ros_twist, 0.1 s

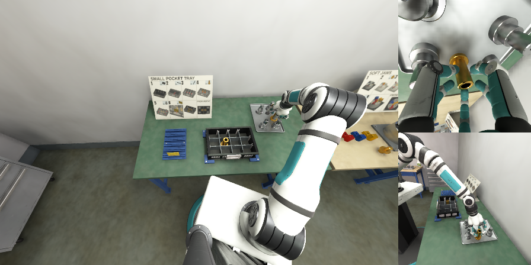R 786 -94 72, 41 -14 -90, 86 -27 43, 46, tips 0 -31 146, 30 -9 146, 19 25 147, -18 25 146, -29 -10 147. Base. Camera 8 211 799, 50 19 -85, 35 -94 0

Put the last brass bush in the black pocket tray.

twist: {linear: {x: 0.000, y: 0.000, z: 0.000}, angular: {x: 0.00, y: 0.00, z: 0.00}}
gripper: {position: 0.035}
thumb: {thumb_x: 0.000, thumb_y: 0.030, thumb_z: 0.000}
index: {index_x: -0.030, index_y: 0.010, index_z: 0.000}
middle: {middle_x: -0.020, middle_y: -0.030, middle_z: 0.000}
ring: {ring_x: 0.020, ring_y: -0.030, ring_z: 0.000}
little: {little_x: 0.040, little_y: 0.020, little_z: 0.000}
cmd_vel: {linear: {x: 0.000, y: 0.000}, angular: {z: 0.00}}
